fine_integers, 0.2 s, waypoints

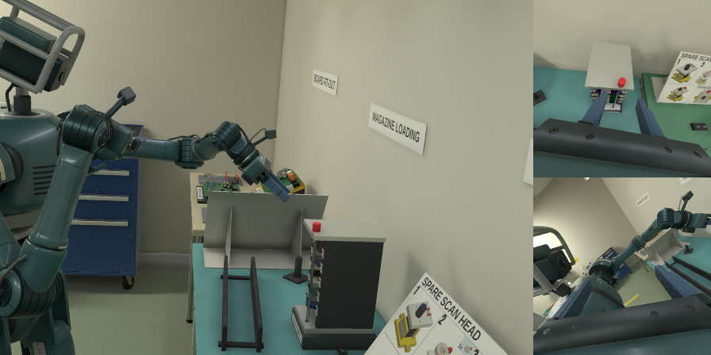R 316 -96 588, -24 96 -12, 89 17 -42, 110. L 608 255 405, 74 16 -65, 22 -98 1, 50. Base. Camera 906 -1201 798, -23 95 -23, 97 25 8
31602,-9569,58783,-13431,-11069,-6664,11000,60783,25502,40452,-27641,-3068,-12744,4979,0,0,0

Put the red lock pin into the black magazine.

31635,-9569,58774,-13436,-11067,-6664,11000,60667,25410,40655,-27762,-3111,-12701,4979,-4,0,2
